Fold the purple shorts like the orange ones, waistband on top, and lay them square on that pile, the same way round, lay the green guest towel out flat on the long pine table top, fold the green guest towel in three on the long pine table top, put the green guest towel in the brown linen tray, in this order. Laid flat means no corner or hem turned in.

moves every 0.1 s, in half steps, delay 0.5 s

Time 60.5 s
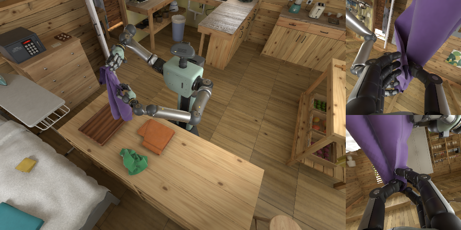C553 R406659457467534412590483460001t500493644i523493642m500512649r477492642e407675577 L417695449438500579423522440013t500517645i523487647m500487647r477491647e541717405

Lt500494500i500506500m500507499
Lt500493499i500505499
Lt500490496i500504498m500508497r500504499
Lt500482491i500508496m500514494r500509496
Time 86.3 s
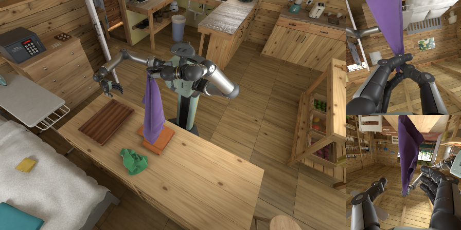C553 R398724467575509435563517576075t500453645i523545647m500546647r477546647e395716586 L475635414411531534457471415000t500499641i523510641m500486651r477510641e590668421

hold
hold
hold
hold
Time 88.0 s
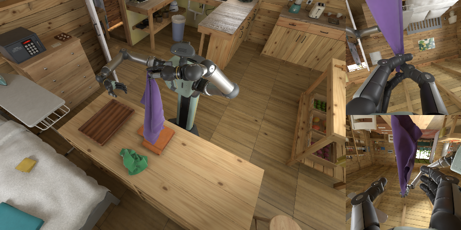C553 R409720463578507438561513578075t500453645i523545647m500546647r477546647e394716585 L475635414411531534457471415000t500499641i523510641m500486651r477510641e590668421

R571490467504494495500
R571494467503496496500
R568496467501498497500
R566498466
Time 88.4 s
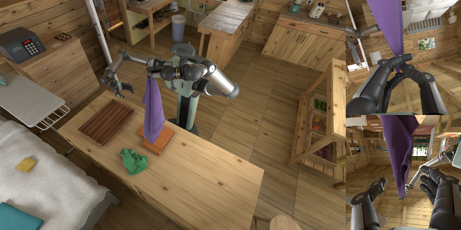C553 R424716458582505443557508582075t500453645i523545647m500546647r477546647e393715581 L475635414411531534457471415000t500499641i523510641m500486651r477510641e590668421

R564498467
R564496467e497484454
R551498469
R536498478
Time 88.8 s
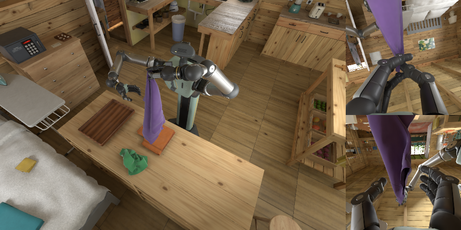C553 R438714450584504446554504584075t500453645i523545647m500546647r477546647e391713573 L475635414411531534457471415000t500499641i523510641m500486651r477510641e590669422

R517498490
hold
R502498503
hold
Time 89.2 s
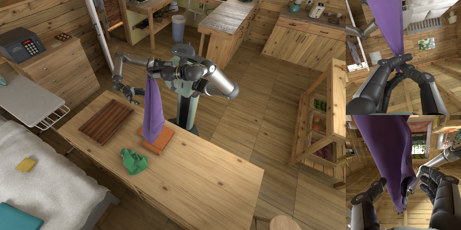C553 R452714442584503446554503584075t500453645i523545647m500546647r477546647e390710564 L475635414411531534457471415000t500499641i523510641m500486651r477510641e590669422

hold
hold
R501500502
R499500503
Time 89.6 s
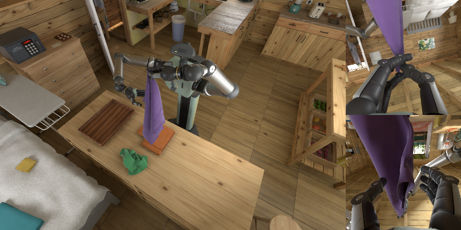C553 R455714439584503446554503584075t500453645i523545647m500546647r477546647e390709560 L475635414411531534457471415000t500499641i523510641m500486651r477510641e590669422

hold
hold
hold
hold
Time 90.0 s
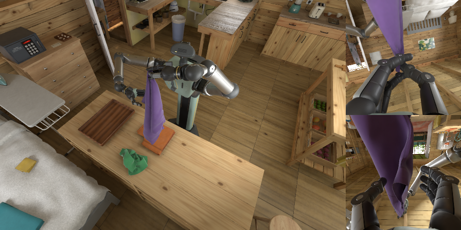C553 R455714439584503446554503584075t500453645i523545647m500546647r477546647e390709560 L475635414411531534457471415000t500499641i523510641m500486651r477510641e590669422

hold
hold
hold
hold
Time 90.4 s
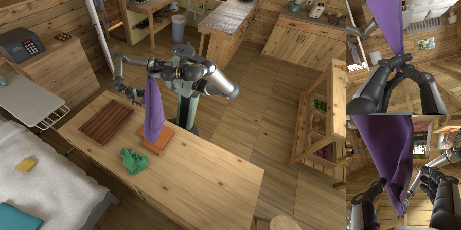C553 R455714440584503446554503584075t500453645i523545647m500546647r477546647e390709560 L475635414411531534457471415000t500499641i523510641m500486651r477510641e590669422

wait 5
Rt500502500i500497500m500497500r500497500
Rt500503500i500495500m500495500r500495500
hold
Rt500504500i500495500m500495500r500495500
Rt500505500i500495500m500495500r500495500
Rt500505500i500495500m500495500r500495500
Rt500505500i500495500m500495500r500495500
Rt500505500i500495500m500495500r500495500
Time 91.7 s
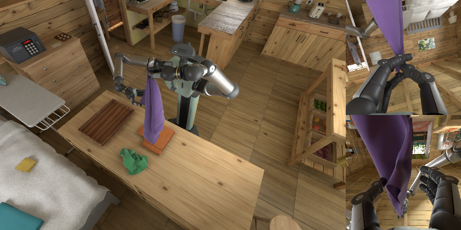C553 R455714440584503446554503584073t500453645i523543647m500544647r477544647e390709560 L475635414411531534457471415000t500499641i523510641m500486651r477510641e590669422

Rt500505500i500495500m500495500r500495500
Rt500505500i500495500m500495500r500495500
Rt500505500i500495500m500495500r500495500
Rt500505500i500495500m500495500r500495500
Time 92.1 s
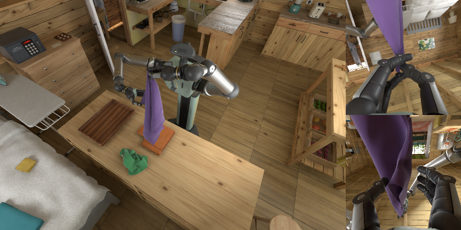C553 R455714440584503446554503584063t500458645i523538647m500538647r477538647e390709560 L475635414411531534457471415000t500499641i523510641m500486651r477510641e590669422

Rt500505500i500495500m500495500r500495500
Rt500505500i500495500m500494500r500495500
Rt500505500i500495500m500495500r500495500
Rt500505500i500495500m500495500r500495500
